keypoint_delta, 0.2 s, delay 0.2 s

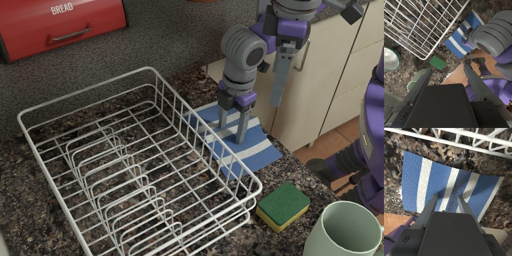R 120 708 678, 0 100 0, -63 0 78, 50. L 164 452 552, 0 100 0, 20 0 98, 80. Camera 725, 3 72 69, 100 -4 0

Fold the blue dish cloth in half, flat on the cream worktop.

R498502498487500516511500486 L499500500
